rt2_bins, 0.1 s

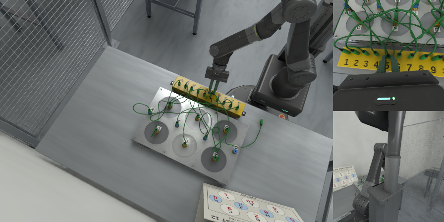R 301 -343 74, 64 12 -76, 17 -99 -1, 12. Base. Camera 906 -300 1195, -34 -17 -93, -44 90 0

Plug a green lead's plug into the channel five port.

0 134 129 128 128 128 128 254 128 128 128
